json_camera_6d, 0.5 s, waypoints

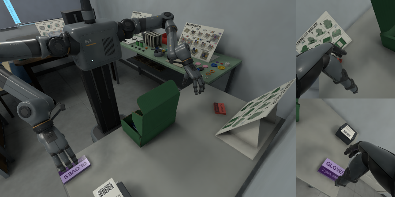R -323 228 621, 4 78 62, 68 44 -59, 82, tips 17 -3 124, 28 96 125, 6 97 125, -17 97 121. L 252 -63 912, 6 80 59, -54 -47 69, 96, tips 16 13 122, 29 -102 125, 6 -107 125, -18 -107 121. Base. Camera 1458, -4 -78 -62
{"right": {"position": [-0.323, 0.228, 0.621], "rotation": [0.733, -0.443, 0.516, 0.679, 0.435, -0.591], "gripper": 0.082, "thumb": [0.017, -0.003, 0.124], "index": [0.028, 0.096, 0.125], "middle": [0.006, 0.097, 0.125], "ring": [-0.017, 0.097, 0.121]}, "left": {"position": [0.252, -0.063, 0.912], "rotation": [-0.838, 0.361, -0.409, -0.542, -0.474, 0.694], "gripper": 0.096, "thumb": [0.016, 0.013, 0.122], "index": [0.029, -0.102, 0.125], "middle": [0.006, -0.107, 0.125], "ring": [-0.018, -0.107, 0.121]}, "base": [0.000, 0.000, 0.000]}

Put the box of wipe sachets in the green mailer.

{"right": {"position": [-0.322, 0.240, 0.630], "rotation": [0.733, -0.443, 0.516, 0.679, 0.435, -0.591], "gripper": 0.077, "thumb": [0.017, 0.002, 0.125], "index": [0.028, 0.093, 0.126], "middle": [0.006, 0.095, 0.125], "ring": [-0.017, 0.094, 0.121]}, "left": {"position": [0.252, -0.063, 0.911], "rotation": [-0.838, 0.361, -0.409, -0.542, -0.474, 0.694], "gripper": 0.096, "thumb": [0.016, 0.013, 0.122], "index": [0.029, -0.106, 0.123], "middle": [0.006, -0.107, 0.125], "ring": [-0.018, -0.107, 0.121]}, "base": [0.000, 0.000, 0.000]}
